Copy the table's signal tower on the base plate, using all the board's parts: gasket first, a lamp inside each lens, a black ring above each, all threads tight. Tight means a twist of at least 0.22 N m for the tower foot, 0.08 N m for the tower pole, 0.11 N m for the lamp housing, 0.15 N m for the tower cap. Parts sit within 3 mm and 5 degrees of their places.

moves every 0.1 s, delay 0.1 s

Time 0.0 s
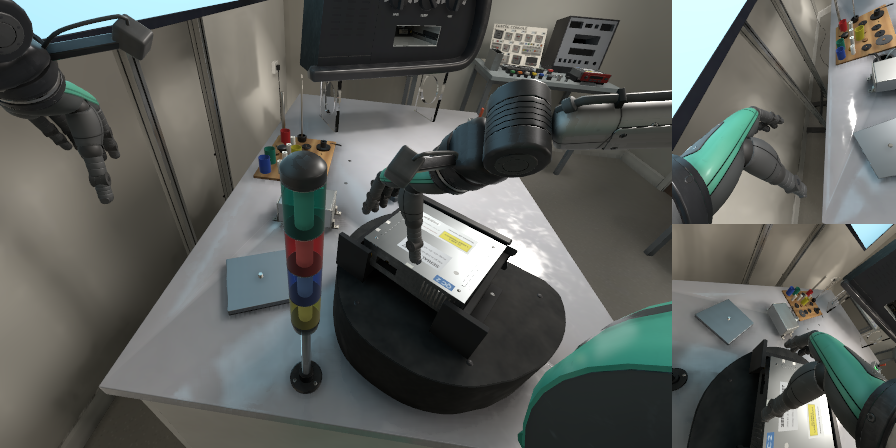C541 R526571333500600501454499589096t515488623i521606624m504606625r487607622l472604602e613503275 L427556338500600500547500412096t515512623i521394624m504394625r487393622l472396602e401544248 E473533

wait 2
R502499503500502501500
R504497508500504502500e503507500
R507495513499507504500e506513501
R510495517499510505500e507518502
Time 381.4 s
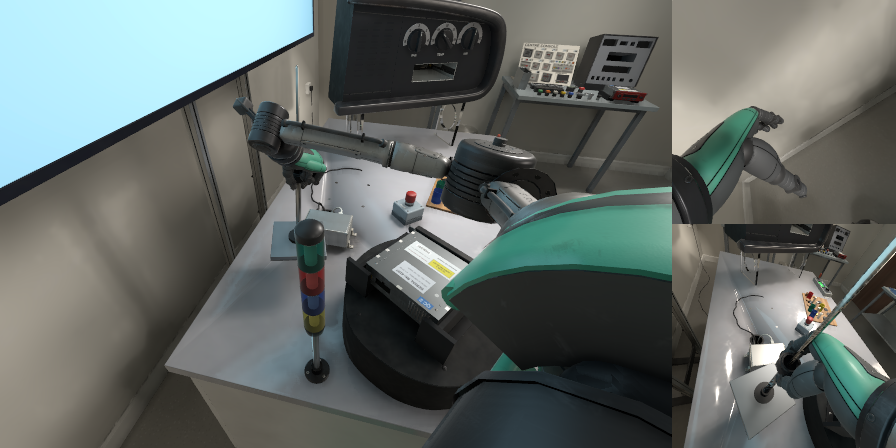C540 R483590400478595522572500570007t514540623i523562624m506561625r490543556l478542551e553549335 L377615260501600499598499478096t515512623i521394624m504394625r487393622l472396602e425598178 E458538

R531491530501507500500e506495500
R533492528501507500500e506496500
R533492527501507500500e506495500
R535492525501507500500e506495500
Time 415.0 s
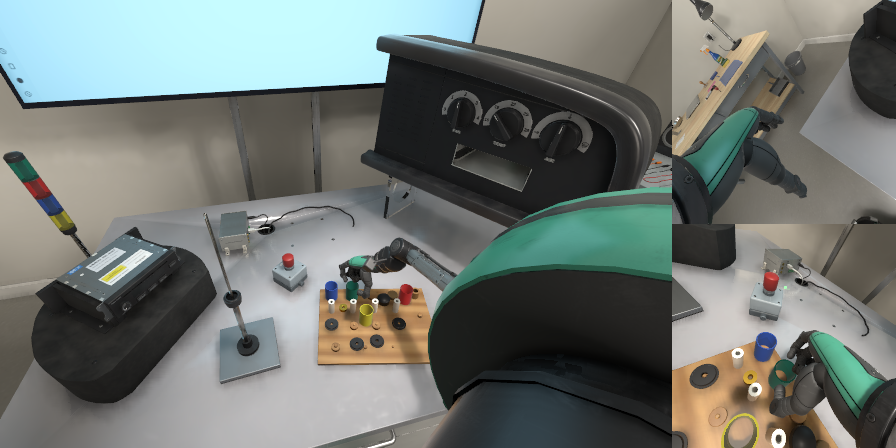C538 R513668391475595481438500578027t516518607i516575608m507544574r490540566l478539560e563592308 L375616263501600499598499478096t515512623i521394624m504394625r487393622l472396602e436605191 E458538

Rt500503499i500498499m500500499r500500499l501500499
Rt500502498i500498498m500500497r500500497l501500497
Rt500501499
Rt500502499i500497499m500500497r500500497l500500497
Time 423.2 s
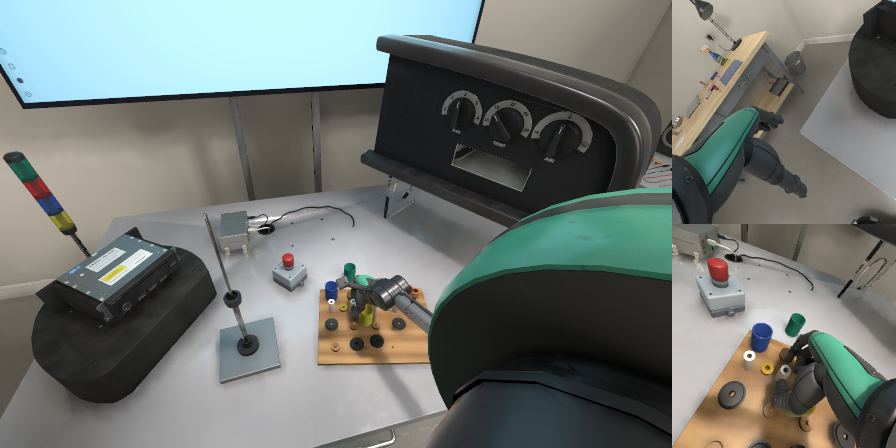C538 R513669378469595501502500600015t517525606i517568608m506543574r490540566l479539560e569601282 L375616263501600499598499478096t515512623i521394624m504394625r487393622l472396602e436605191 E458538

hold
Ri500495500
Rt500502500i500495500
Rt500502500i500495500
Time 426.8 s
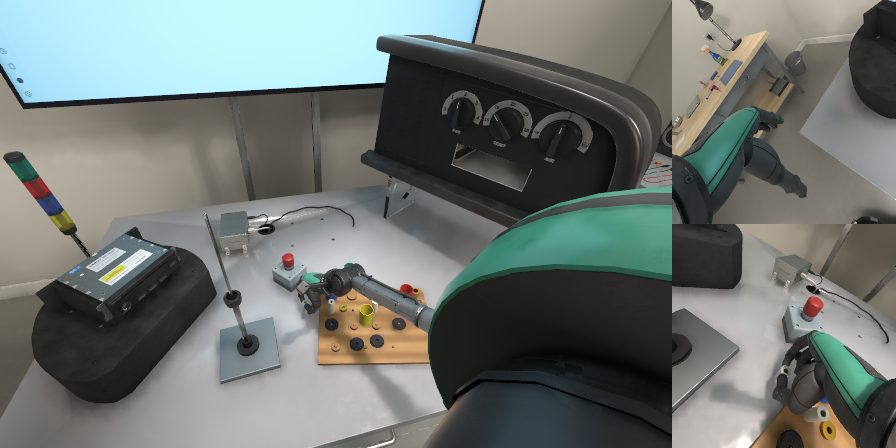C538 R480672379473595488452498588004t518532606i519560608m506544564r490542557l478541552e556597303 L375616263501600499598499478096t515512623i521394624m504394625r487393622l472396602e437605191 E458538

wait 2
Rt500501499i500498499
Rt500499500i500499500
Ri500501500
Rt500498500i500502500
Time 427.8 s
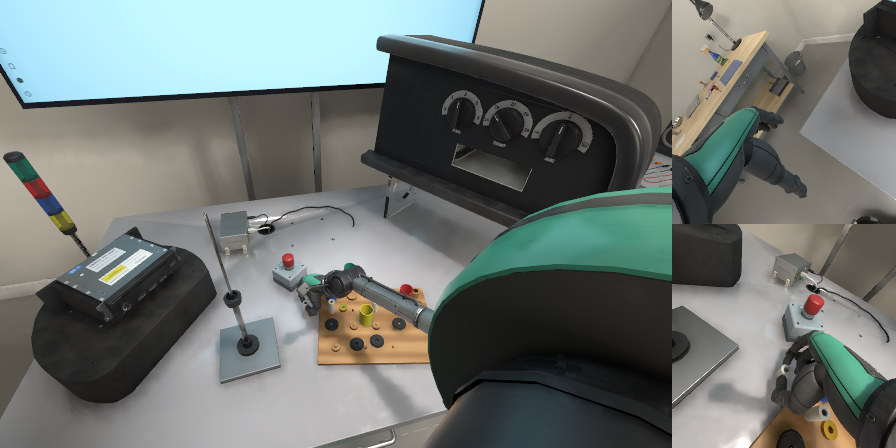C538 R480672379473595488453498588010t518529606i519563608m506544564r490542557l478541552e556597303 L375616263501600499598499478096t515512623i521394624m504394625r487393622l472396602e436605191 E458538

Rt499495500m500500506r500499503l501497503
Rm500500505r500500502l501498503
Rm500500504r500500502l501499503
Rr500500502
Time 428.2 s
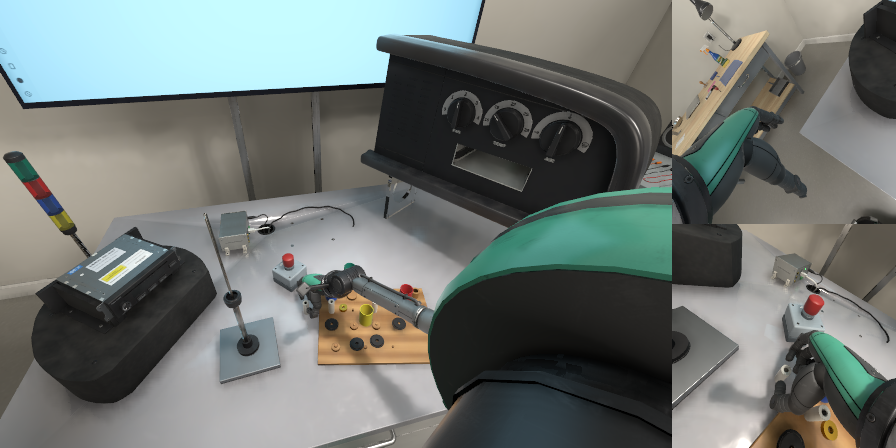C538 R480672379473595488453498588021t517522607i517572607m506543572r490541561l479539556e556597303 L375616263501600499598499478096t515512623i521394624m504394625r487393622l472396602e436605191 E458538

Rr500500502l500500502
Rr500500502
Rr500500502l500500502
hold
R500499500r500499501
Rr500499501
R501494501
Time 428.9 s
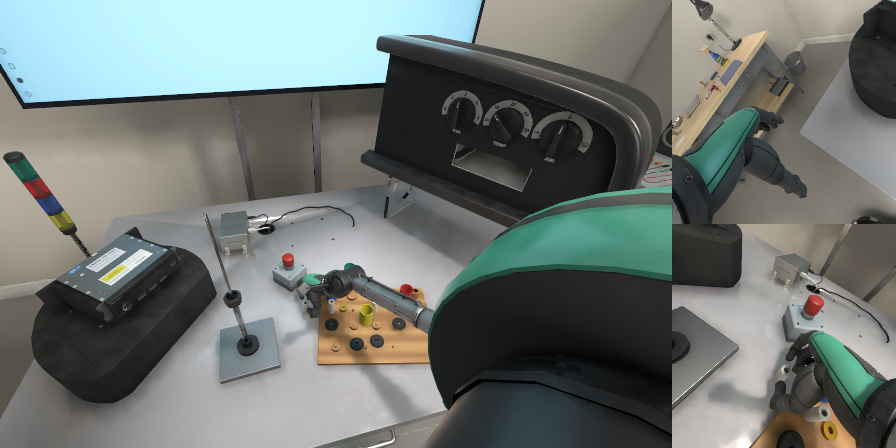C538 R480672379473595488453498588021t517522606i517572607m506544574r490540566l478539559e556597303 L375616263501600499598499478096t515512623i521394624m504394625r487393622l472396602e436605191 E458538

R504486502
R509480502
R515480502500502500500
R526483501499506500500
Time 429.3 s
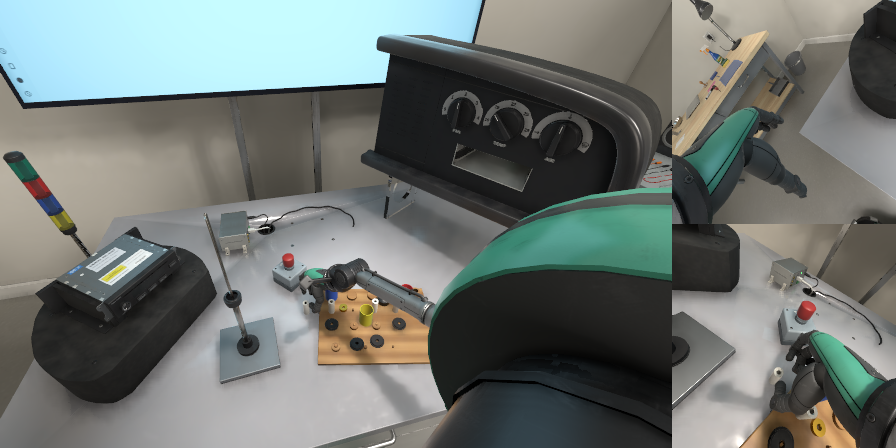C538 R483666379473596488453498588021t517522606i517572607m506544574r490540566l478539559e562596302 L375616263501600499598499478096t515512623i521394624m504394625r487393622l472396602e437605191 E458538

R541486500499512500500
R550492500499518500500
R553499501498521500500
R545506502498519501500
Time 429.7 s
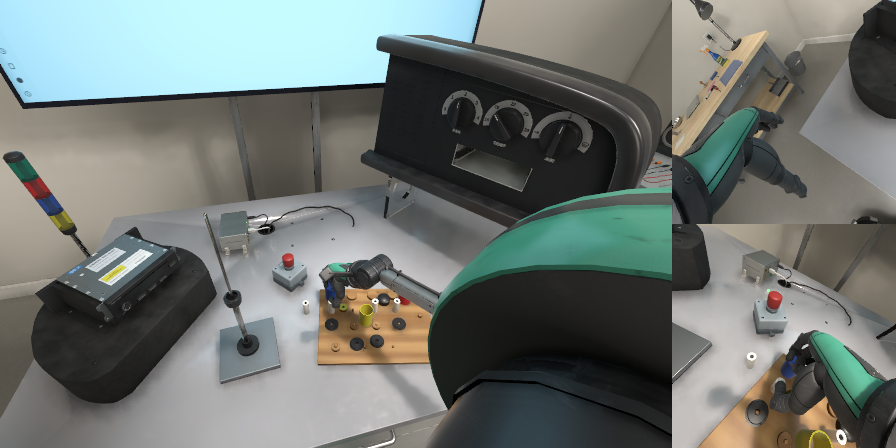C538 R501662380470595493474499597021t517522606i517572607m506544574r490540566l478539559e573595294 L375616263501600499598499478096t515512623i521394624m504394625r487393622l472396602e436605191 E458538

R531511502499512500500
R516511502500506500500
R506506501
hold
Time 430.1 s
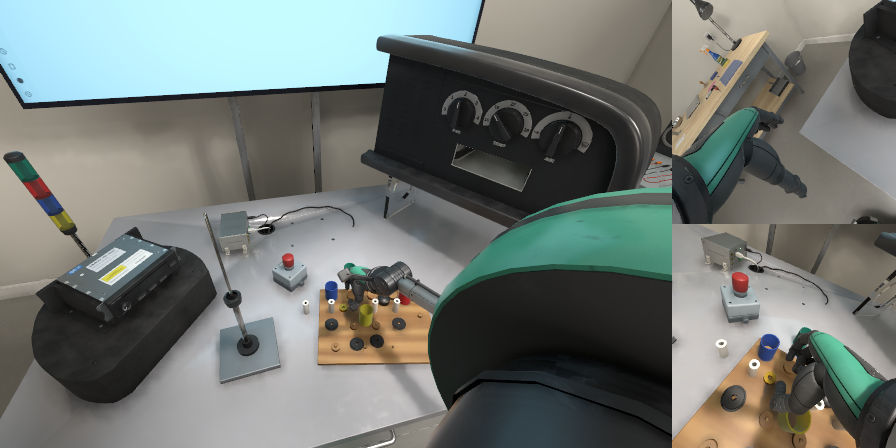C538 R510665381469595496485500599021t517522606i517572607m506544574r490540566l478539559e574596291 L375616263501600499598499478096t515512623i521394624m504394625r487393622l472396602e436605191 E458538

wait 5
R500500500
hold
R500500500
hold
hold
R495509499
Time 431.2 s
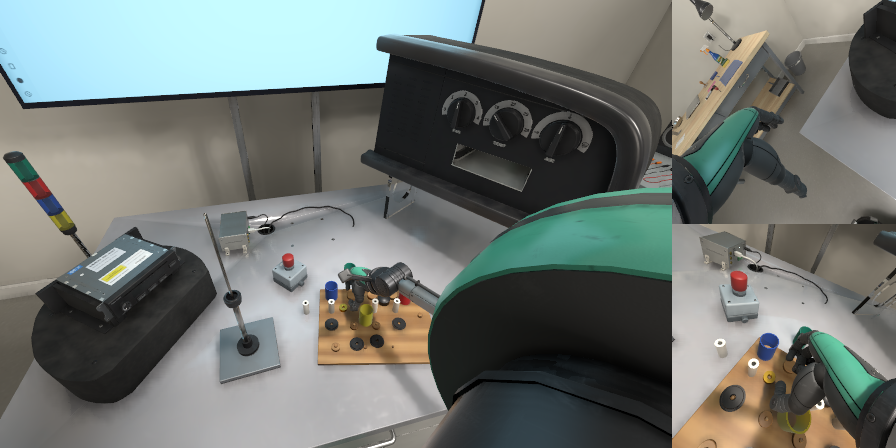C538 R510665381469595496485500599021t517522606i517572607m506544574r490540566l478539559e574596291 L375616263501600499598499478096t515512623i521394624m504394625r487393622l472396602e436605191 E458538

R490518498
R489525498
R491526499
R496521499
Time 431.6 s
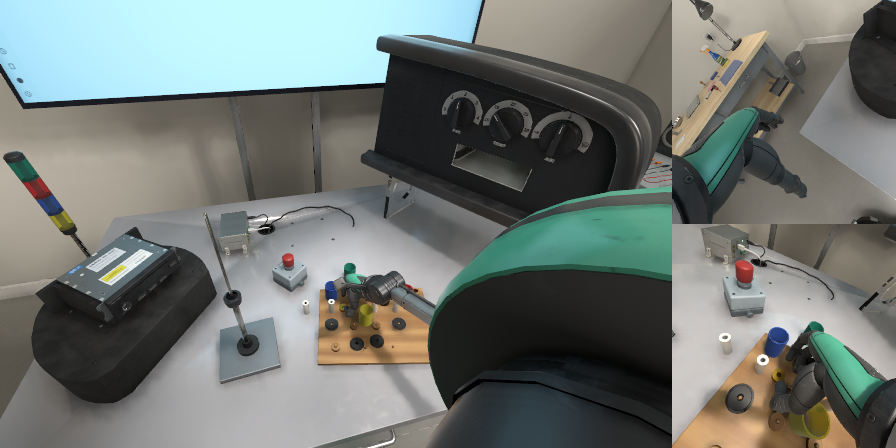C538 R507674380469595496485500599021t517522606i517572607m506544574r490540566l478539559e568599291 L375616263501600499598499478096t515512623i521394624m504394625r487393622l472396602e437605191 E458538

R499514499
R501507500
hold
hold
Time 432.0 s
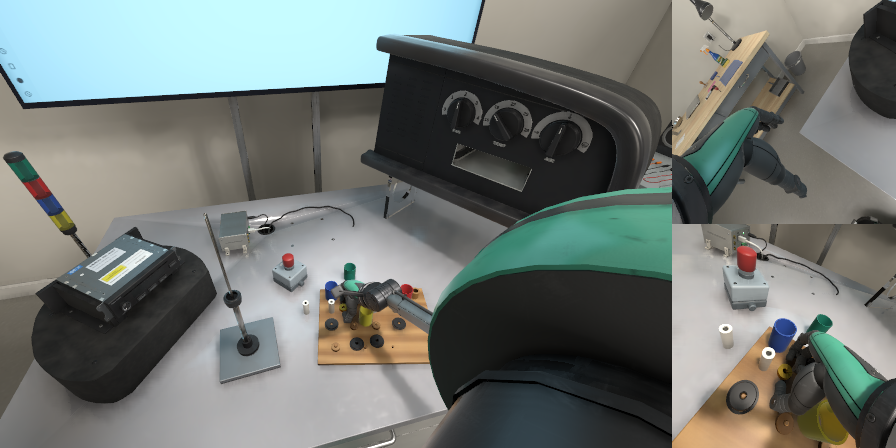C538 R506678381469595496485500599021t517522606i517572607m506544574r490540566l478539559e566599292 L375616263501600499598499478096t515512623i521394624m504394625r487393622l472396602e436605191 E458538

Rt500503500i500498500
Rt501508500i501492500
Rt500512500i501489500
Ri501493500
Ri501495500
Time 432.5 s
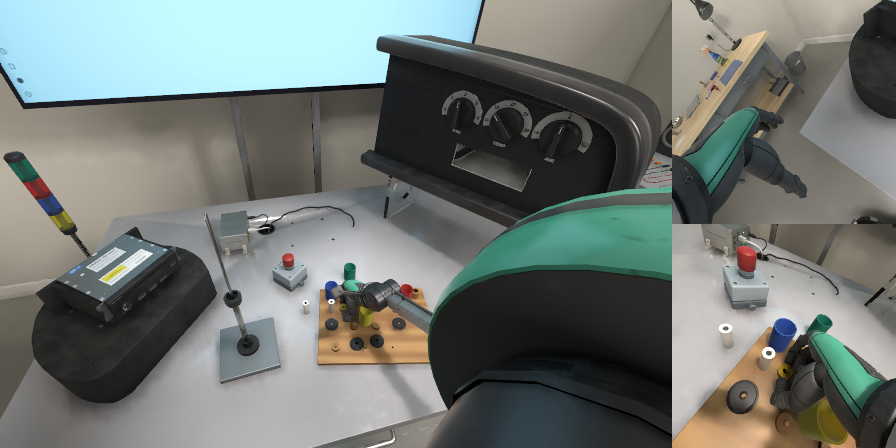C538 R506678381469595496485499599009t518530606i518564608m506544574r490540566l478539559e566599292 L375616263501600499598499478096t515512623i521394624m504394625r487393622l472396602e436605191 E458538

Rt499495499i500498499
R500502500t499496499i500496498m500500497r500500497l501501498
hold
Rt501503499i501496499m500500497r500500497l501501497
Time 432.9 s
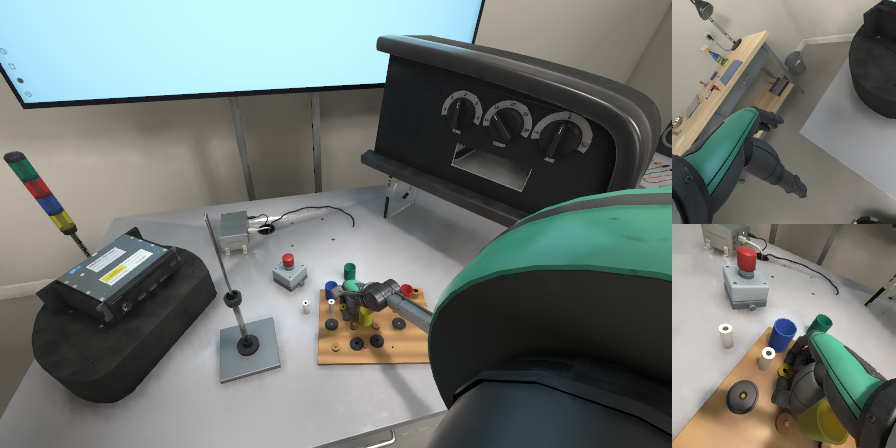C538 R506678381469595496485499599011t517527606i518562607m506544572r490540564l479539558e566599292 L375616263501600499598499478096t515512623i521394624m504394625r487393622l472396602e436605191 E458538

Rm500500497r500500497
Rt501504499m500500497l500500498
Ri500496499m500500497r500500497l500500498
Rm500500497l500500498
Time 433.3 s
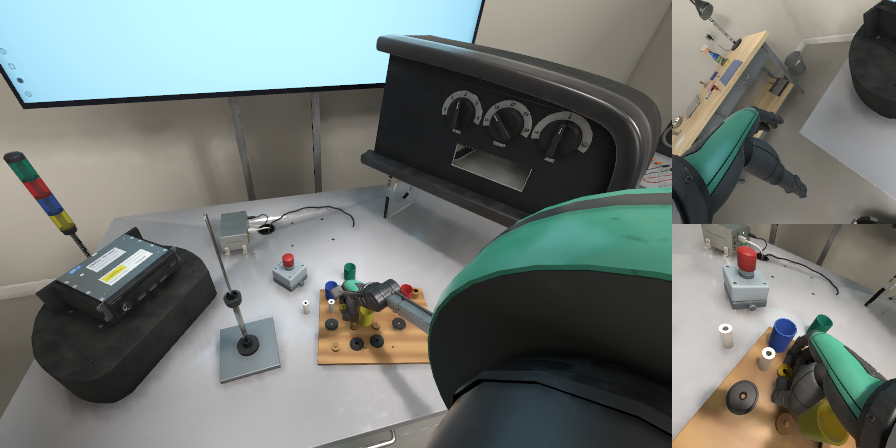C538 R506678381469595496485499599009t518529606i518562608m506544568r490540561l479540555e566599292 L375616263501600499598499478096t515512623i521394624m504394625r487393622l472396602e436605191 E458538

R500500499t499501499m500500497r500501497l500501498
R500492499
R500482498
R499469494500498500500t499500500i501496499r500501499
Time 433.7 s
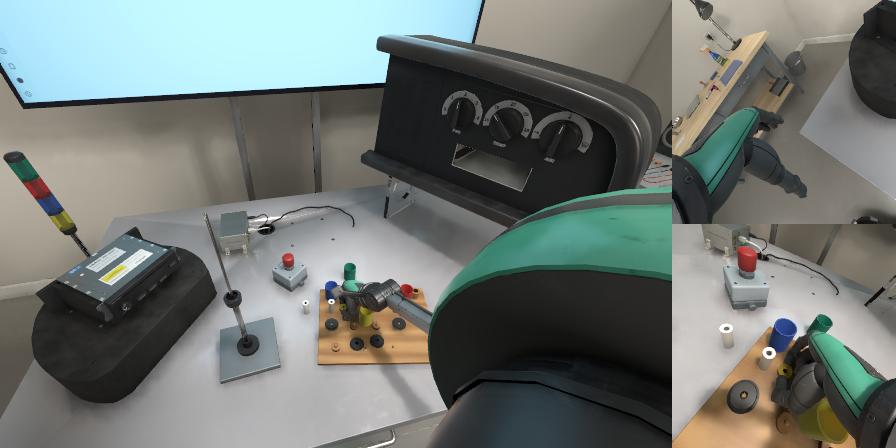C538 R506676380469595496485500599009t518529606i518562608m506544565r490541558l478541553e568599291 L375616263501600499598499478096t515512623i521394624m504394625r487393622l472396602e437605191 E458538

R495460487499497500500i500497499m500500501r500501501
R485451482499496500500m500500502l501500501
R476445482500495500500r500500502
R469443484500494500500t500501499i501497498e507494505
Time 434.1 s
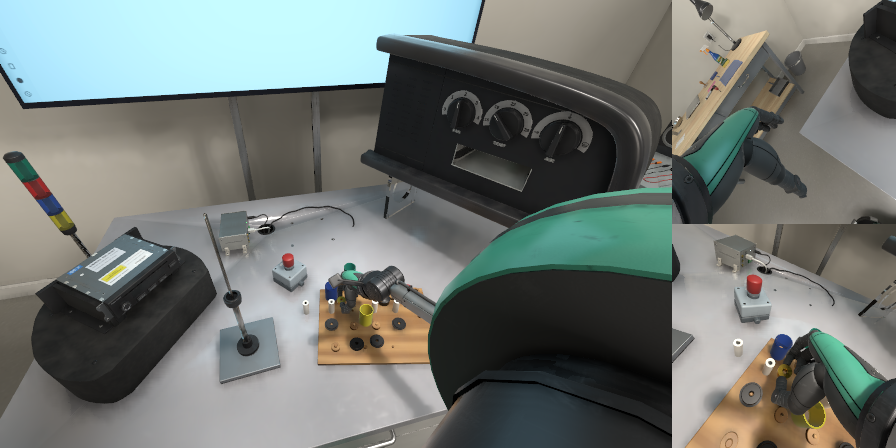C538 R502659374470595494481500598009t518529606i518562608m506544566r490542559l479541554e574597287 L375616263501600499598499478096t515512623i521394624m504394625r487393622l472396602e436605191 E458538

R466444486499494500500t500502499
R464444487499494500500t500504499i501495498r500500499
R464444488499494500500m500500499l500500499
R464444488500494501500m500501498r500501498
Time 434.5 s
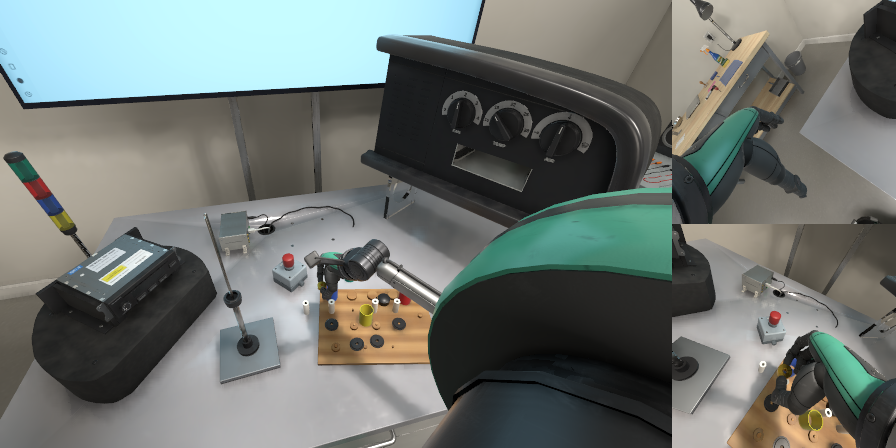C538 R489637369471595492474500597008t518529607i518562608m506544567r490542560l479541554e573596292 L375616263501600499598499478096t515512623i521394624m504394625r487393622l472396602e436605191 E458538

R464444489500494501500i501494497
R465444489499493500500l500501499
R465444489499493500500
R466444489500494500500
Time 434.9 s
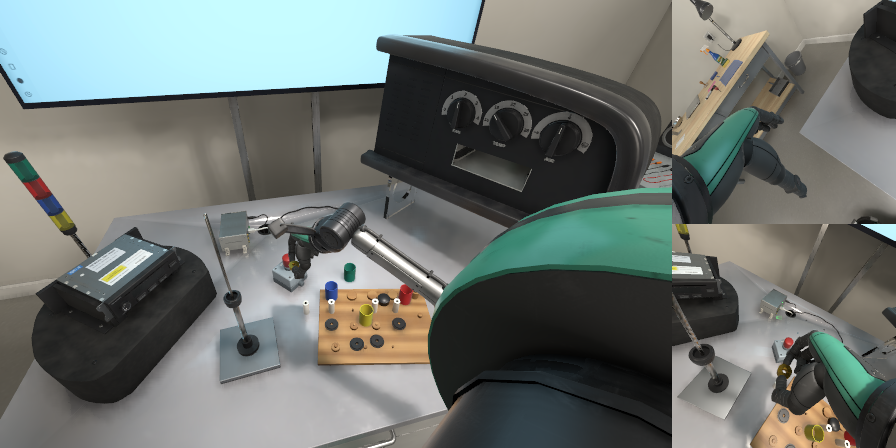C538 R475614364471595489466500594009t518530607i518562608m506545565r490542558l478541553e565595303 L375616263501600499598499478096t515512623i521394624m504394625r487393622l472396602e436605191 E458538

R467443489500495500500
R468442489500494500500
R468442488499494500500
R469443487499494500500
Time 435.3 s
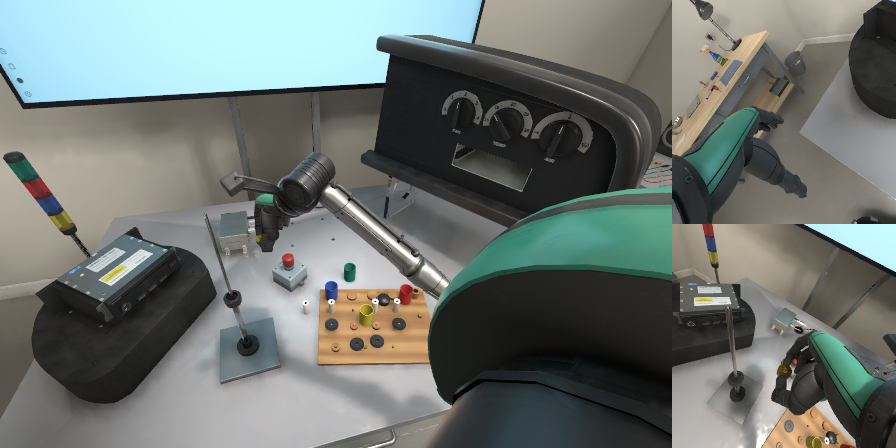C538 R462591359472595488458500591009t518530607i518562608m506545565r490542558l478542552e550590314 L375616263501600499598499478096t515512623i521394624m504394625r487393622l472396602e436605191 E458538

R471447486500495500500
R476460487500496501500
R482474489
R490488494t500502499
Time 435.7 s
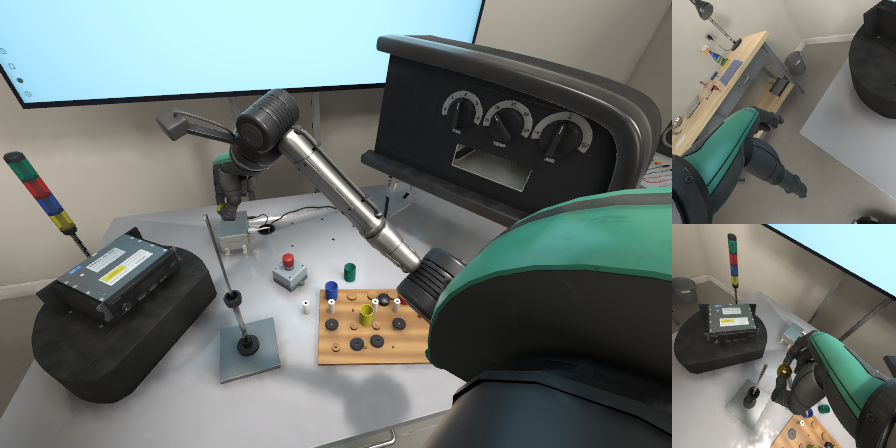C538 R451572353473595485453500588009t518530607i518562608m506545565r490542558l478542552e536583321 L375616263501600499598499478096t515512623i521394624m504394625r487393622l472396602e437605191 E458538

R496495498500499500500t500500499i501495498m500499501l500499501
Rm500499502r500499501
R501500500t499501499r500499502l501499502
hold
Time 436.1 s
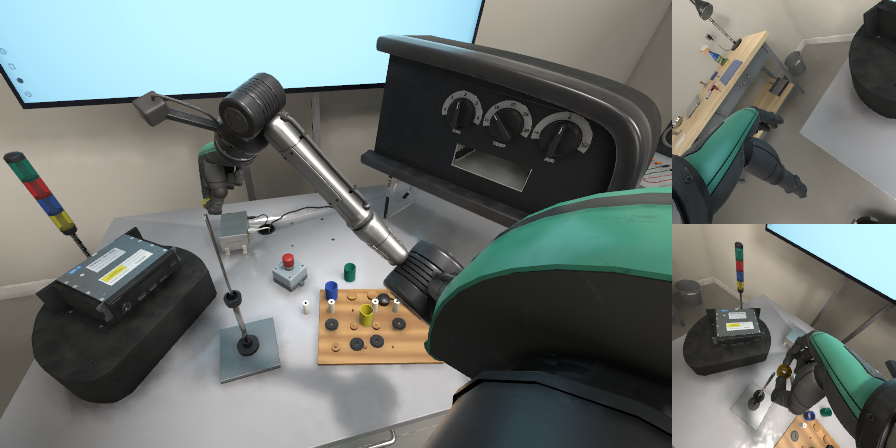C538 R449570352473595485452500588009t519529607i518561608m506544566r490542559l478541553e534583322 L375616263501600499598499478096t515512623i521394624m504394625r487393622l472396602e436605191 E458538

hold
R500500500
hold
R499500499
R495502495
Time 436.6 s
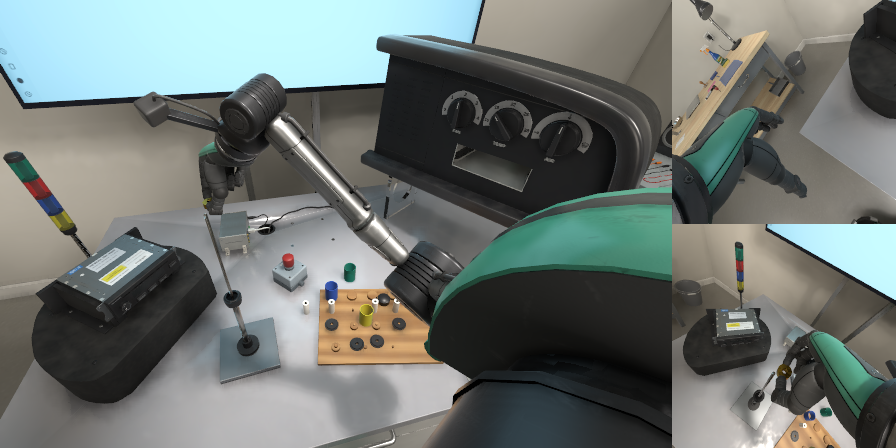C538 R449570352473595485452500588009t518529607i518561608m506544567r490541560l479540554e534583322 L375616263501600499598499478096t515512623i521394624m504394625r487393622l472396602e437605191 E458538

R491503492
R492505494
R496507499
R499509501
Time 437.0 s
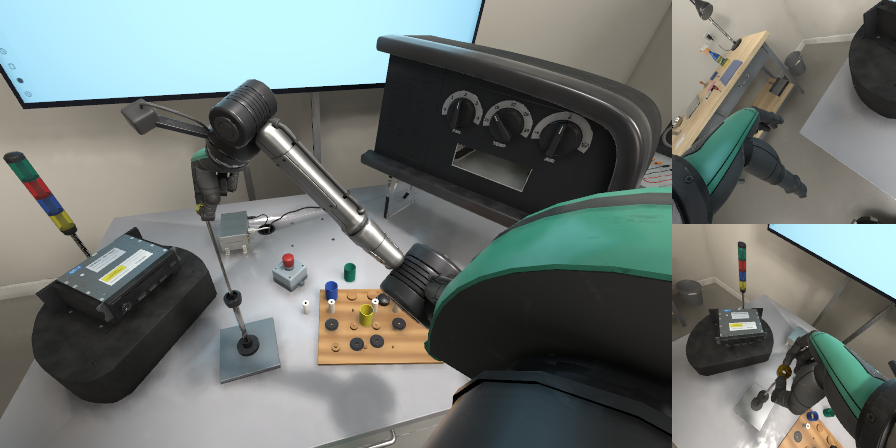C538 R446572350473595485452500588009t518529607i518561608m506544567r490541560l479540554e533584321 L375616263501600499598499478096t515512623i521394624m504394625r487393622l472396602e437605191 E458538

R501511501
R501518501
R501529500
R500543500
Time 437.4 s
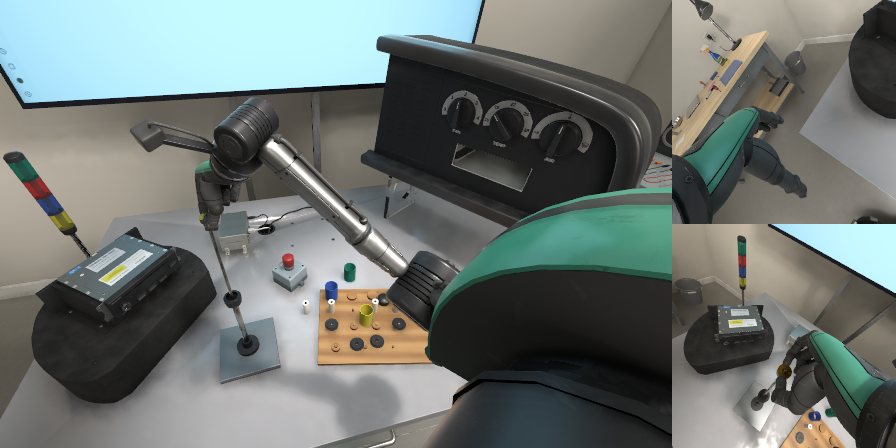C538 R446580351473595485452500588009t518529607i518561608m506544567r490541560l479540554e537587318 L375616263501600499598499478096t515512623i521394624m504394625r487393622l472396602e436605191 E458538

R500554499
R501560499e523516482
R501562499e522514482
R501562500
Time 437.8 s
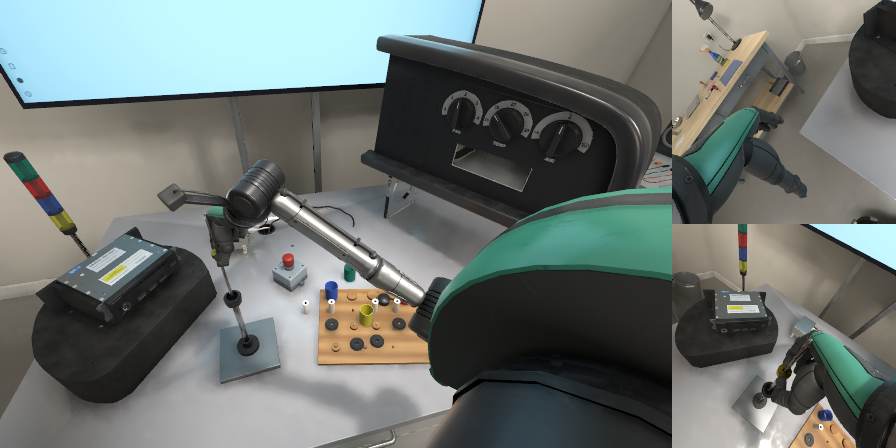C538 R446603351473595485452500588009t518529607i518561608m506544567r490541560l479540554e545593311 L375616263501600499598499478096t515512623i521394624m504394625r487393622l472396602e436605191 E458538

R500560499m500500501
R500549499t500502499
R500536499t500503498i501495497m500500499r500500499l500500499
R500523500i501494497
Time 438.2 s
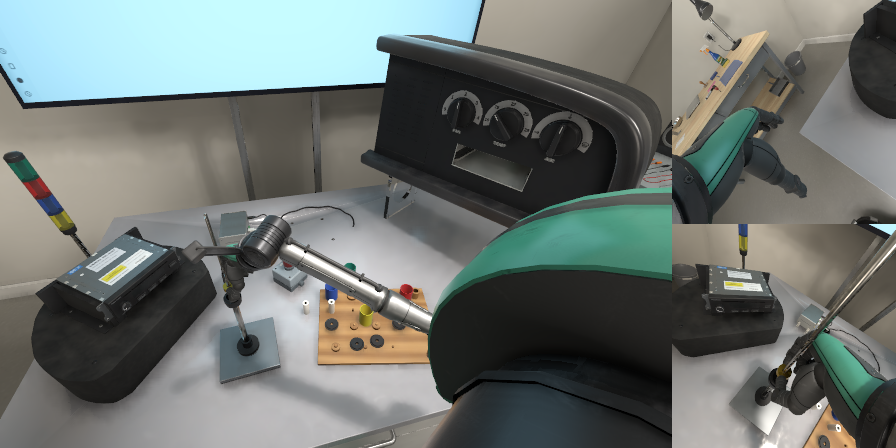C538 R446624350473595485452500588008t519529607i518562608m506544567r490541560l479540554e549597305 L375616263501600499598499478096t515512623i521394624m504394625r487393622l472396602e437605191 E458538

R500514500t499501499i500495498
R500506500
R500502500m500500501r500500501l500500501
R501502500500501500500i501496498
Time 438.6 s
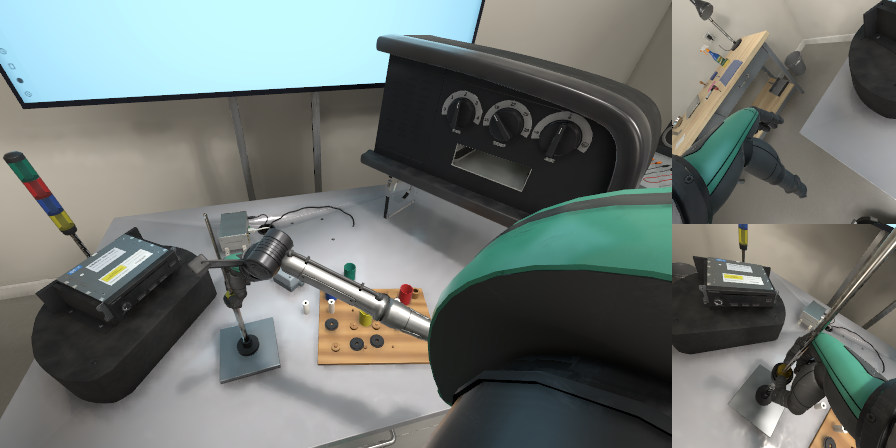C538 R446627351473595485452500588008t519529607i518562608m506544566r490541559l479540554e549598304 L375616263501600499598499478096t515512623i521394624m504394625r487393622l472396602e436605191 E458538

hold
Ri501495498
Rt499502499r500500499l500500499
Ri500496498m500500499
R500501500t500501500i500499500m500500499l501500500
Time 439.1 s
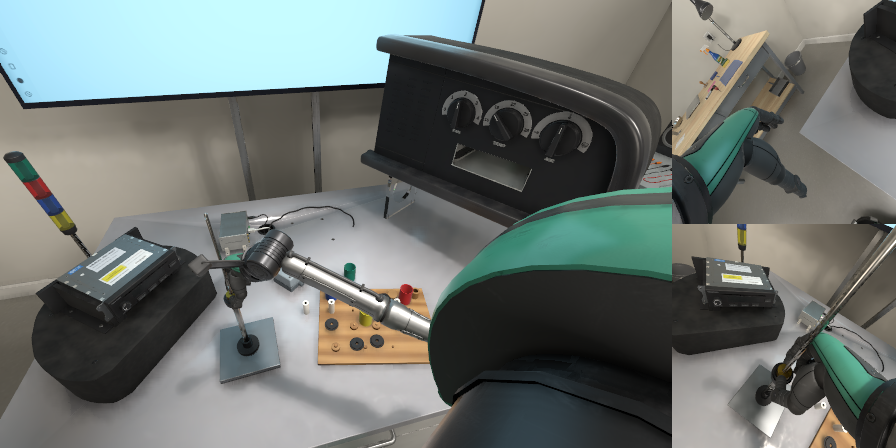C538 R446627351472595486452499588008t519529607i518562608m506544567r490541560l478540554e549598304 L375616263501600499598499478096t515512623i521394624m504394625r487393622l472396602e436605191 E458538

Rt500499500i500501500m500500501r500500501l500500501
R500501500t500498500i500501500m500500501
Rt500497500i500502500
Rt500497500i500503500
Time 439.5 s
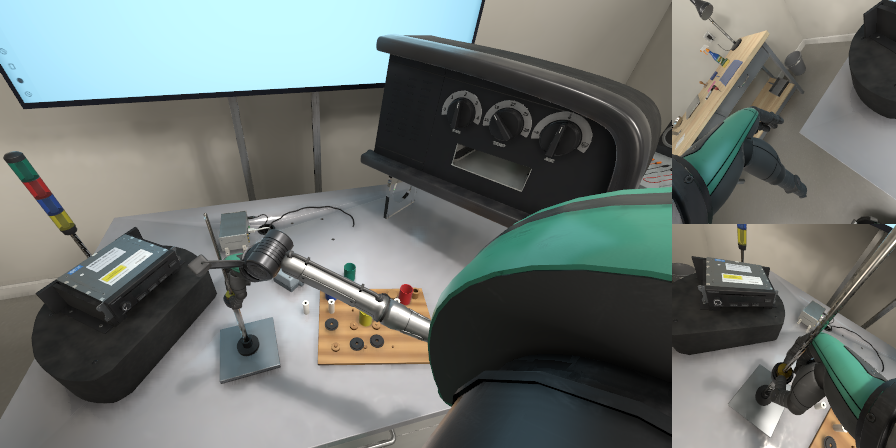C538 R446627351472595485452500588010t519528606i518563608m506544567r490541560l478540555e549598304 L375616263501600499598499478096t515512623i521394624m504394625r487393622l472396602e436605191 E458538

Rt499494501i499508500m500500501r500500501
Rt497490501i498512500m500500504r500500502l501499502
Rt498494500i498512500m500500505r500498503l501499503
Rt499499499i499505500m500500504r500498503l501499503
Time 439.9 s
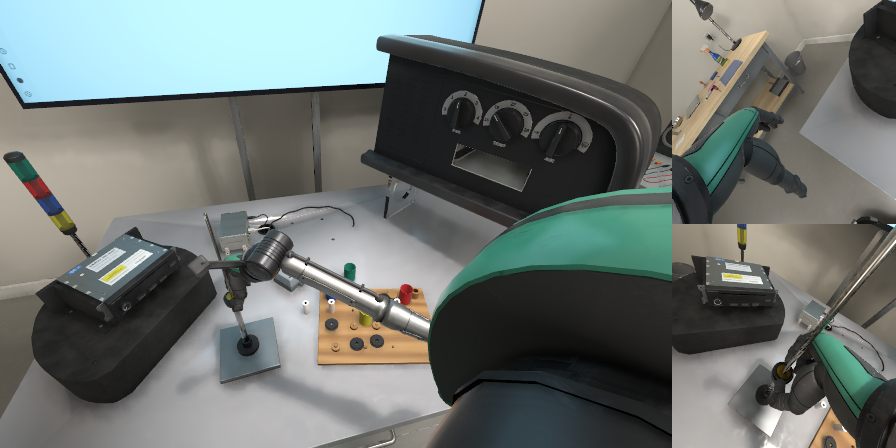C538 R446627351473595485453500588023t517520607i517573607m506544570r490541562l479539556e549598304 L375616263501600499598499478096t515512623i521394624m504394625r487393622l472396602e436605191 E458538

Ri500499500m500500503r500500502l500500502
Rr500500502l500500502
Ri500498500
R500499500r500500501
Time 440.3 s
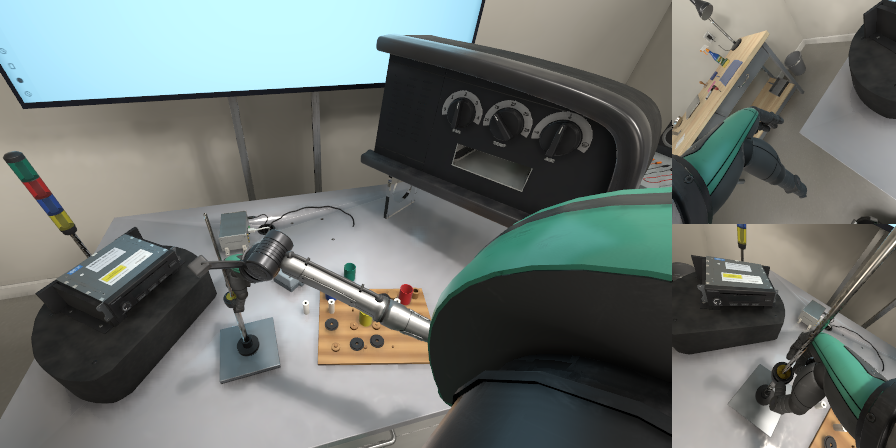C538 R446627351472595485453500588023t517521606i516574607m506544574r491540565l479539559e549598304 L375616263501600499598499478096t515512623i521394624m504394625r487393622l472396602e436605191 E458538

R502498501
R509496505
R518496509
R527499512500499500500
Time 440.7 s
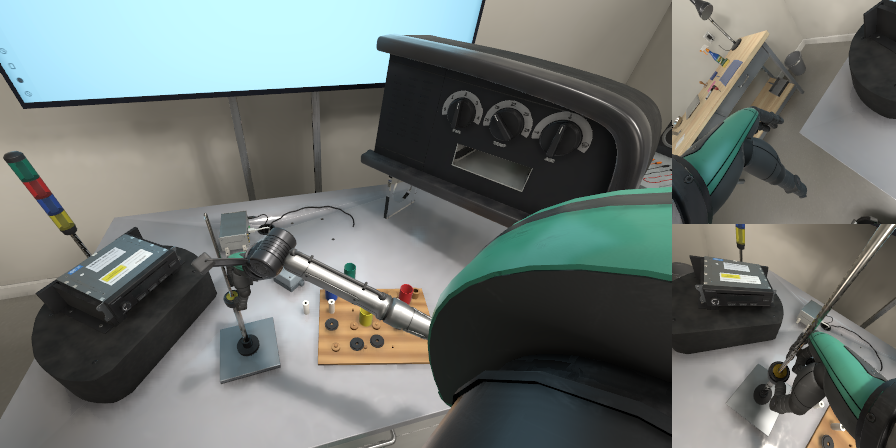C538 R450626352472595485453500588023t517521606i516573607m506544574r490540566l479539559e552597304 L375616263501600499598499478096t515512623i521394624m504394625r487393622l472396602e437605191 E458538

R534506513t500503500i500498500
R543514516500498500500t500501500i500499500
R551521518500497500500t500503499i500497499m500500498r500501499l500500498
R556525519500496500500t500503500i500496500m500500501r500500501l501500500
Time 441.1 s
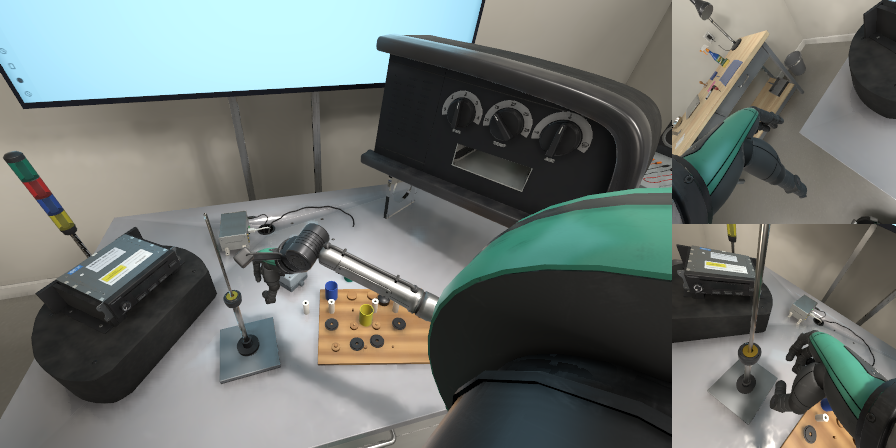C538 R466631359473595485450500587020t517523606i517572607m506544574r490540565l479539559e566593303 L375616263501600499598499478096t515512623i521394624m504394625r487393622l472396602e437605191 E458538

R557526519500496500500t500501500i500498500m500499500r499500500
R557525519500496500500t500500501i500499501m500500501r500500501l500500501
R557525519499497500500t500499500i500499500
R557525519499496500500t500502499i500496499m500500498r500500498l500500498
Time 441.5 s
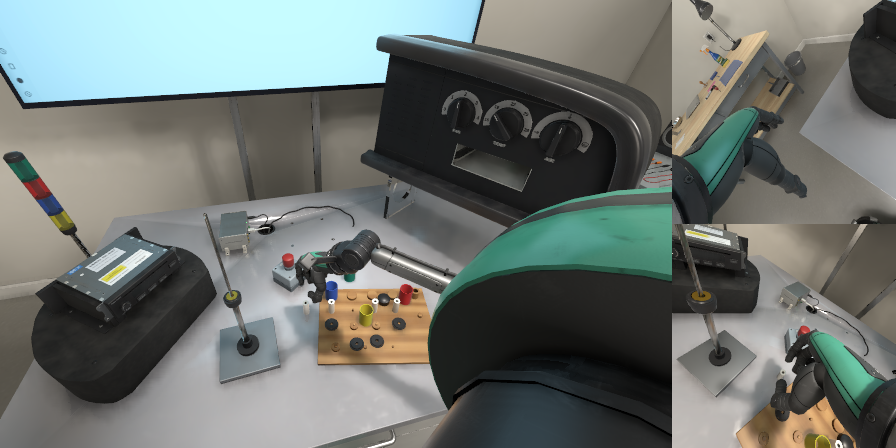C538 R489642366474595483445500584017t517524606i517569608m506543574r490540566l479539559e582585302 L375616263501600499598499478096t515512623i521394624m504394625r487393622l472396602e436605191 E458538

R557524520500496500500t500501500i500499500m500501500r499500500l501500500
R557522520500496500500t500503500i500498500m500500499r500500499l500500499
R558522520500497500500t501500501i500502501m500500501r500500501l500500501
R557521520500497500500
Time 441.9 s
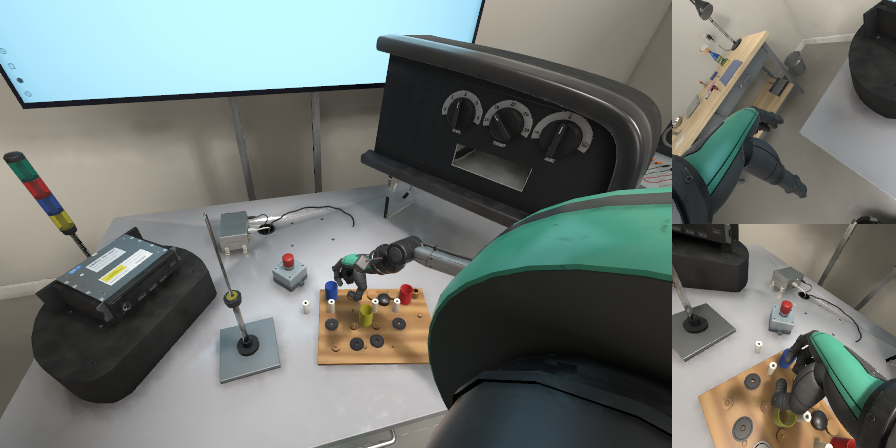C538 R513651375475595481441500581014t517526606i517567607m506544573r490540565l479539559e589577302 L375616263501600499598499478096t515512623i521394624m504394625r487393622l472396602e436605191 E458538

R553520518500497500500t500499500m500500501
R540517513
R527515508500498499500
R513509504
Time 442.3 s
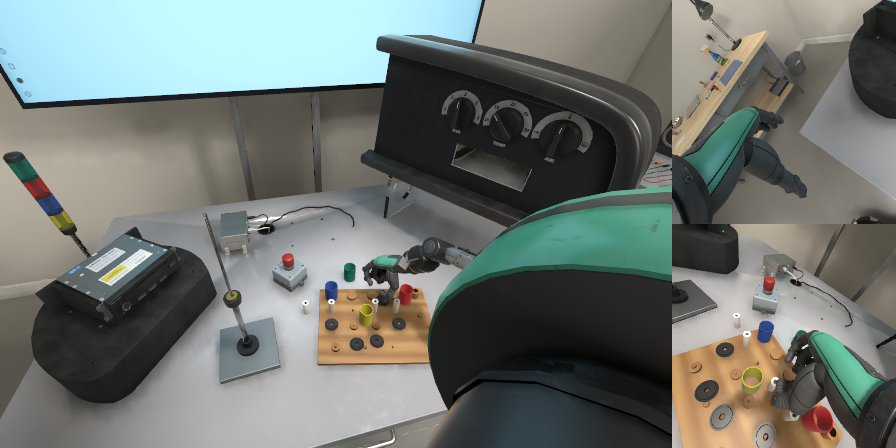C538 R530658381475595480438500579016t517525606i517569608m506544574r490540566l479539559e588580301 L375616263501600499598499478096t515512623i521394624m504394625r487393622l472396602e436605191 E458538

hold
hold
hold
hold
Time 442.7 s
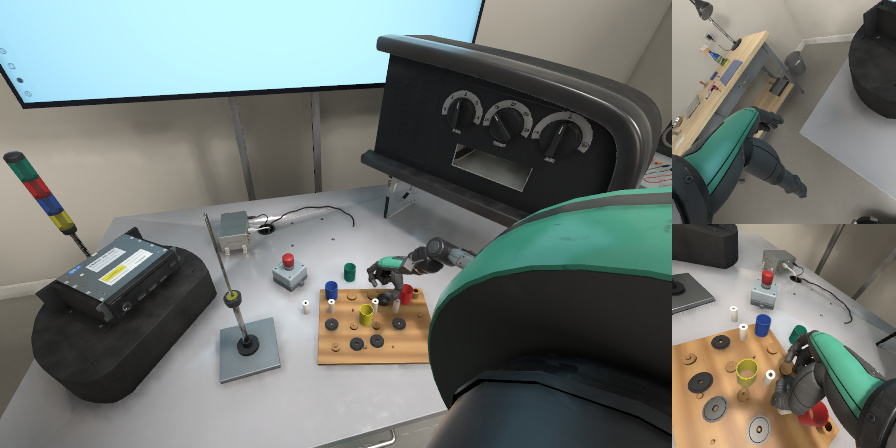C538 R531659381476595480438501578016t517525606i517569608m506544574r490540566l479539559e587580301 L375616263501600499598499478096t515512623i521394624m504394625r487393622l472396602e436605191 E458538

R496506497
R491513494
R491520493
R494521495
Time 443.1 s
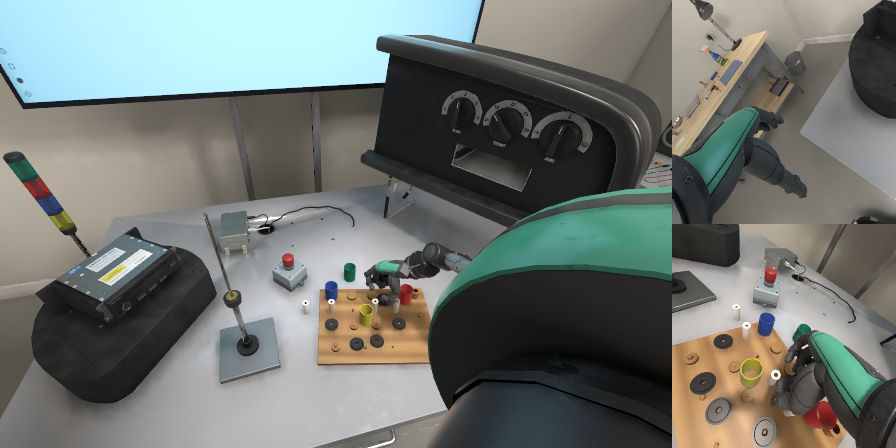C538 R528664379476595480438501578016t517525606i517569608m506544574r490540566l479539559e585583301 L375616263501600499598499478096t515512623i521394624m504394625r487393622l472396602e436605191 E458538

R497518497
R499512498
R500506500
hold
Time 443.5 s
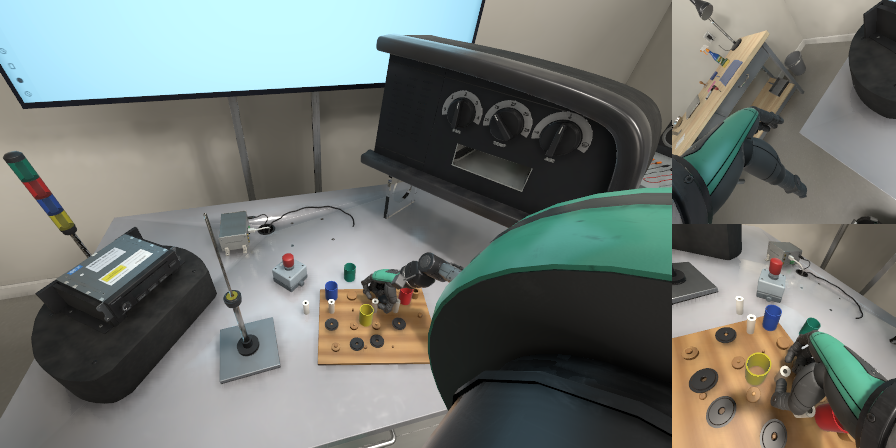C538 R528670378476595480438501578016t517525606i517569608m506544574r490540566l479539559e582586300 L375616263501600499598499478096t515512623i521394624m504394625r487393622l472396602e436605191 E458538

hold
Rt500503500i500497500
Rt500505500i500495500
Rt501504500i501495500
Rt501503500i501495500
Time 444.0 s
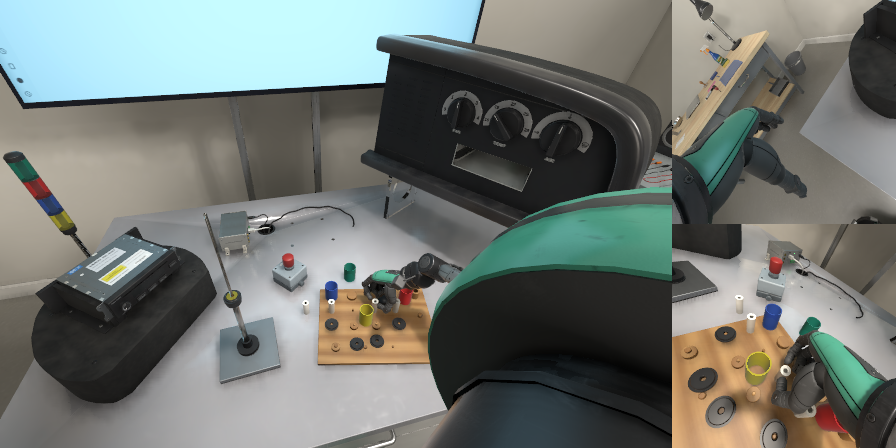C538 R528670378476595480438501578010t517529606i518564608m506544574r490540566l479539559e582586300 L375616263501600499598499478096t515512623i521394624m504394625r487393622l472396602e436605191 E458538

Ri500495500
Rt500502500i500495500
Rt500502500i501495500
Rt500499500i500499499
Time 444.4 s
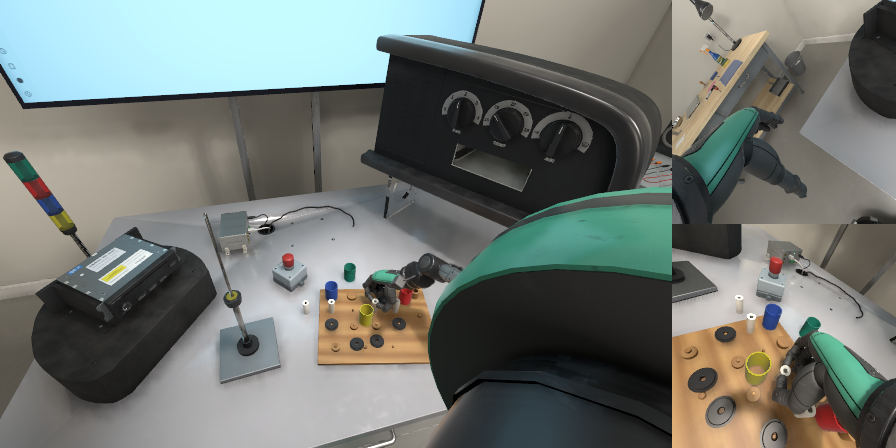C538 R528670378476595480438501578006t518531607i518560609m506544574r490540566l479539559e582586300 L375616263501600499598499478096t515512623i521394624m504394625r487393622l472396602e436605191 E458538

Rt500502499i500497498m500500498r500500498l500500499
Rt500503498m500500497r500500497l501500497
Rt501504498i501496498m500500497r500500497
Ri501495498m500500497r500500497l501501497
